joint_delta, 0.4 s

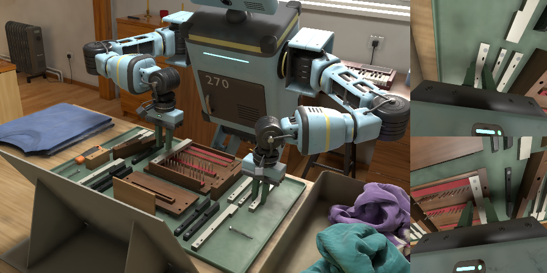R joints 110 24 -89 112 85 -91 87, 417 -58 89, -1 -1 -100, 0 -100 1, 25. L joints 101 61 -91 121 77 -81 61, 414 276 21, 0 0 -100, 0 -100 0, 15. Torso joints 417. Base. Camera 1267 585 649, -77 -45 -44, -53 85 5

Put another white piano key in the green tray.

R483499489496480512498500 L500500500500500501499510 B500500500
